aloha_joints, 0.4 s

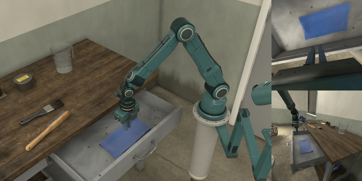R joints -13 28 114 2 37 57, 409 88 173, 2 -3 -100, -70 -71 0, 12. Camera 411 976 1083, -4 -78 -62, -100 5 0
[-0.235, 0.496, 1.988, 0.041, 0.639, 0.986, 0.11]

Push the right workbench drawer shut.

[-0.543, 0.530, 1.989, 0.203, 0.569, 1.206, 0.08]
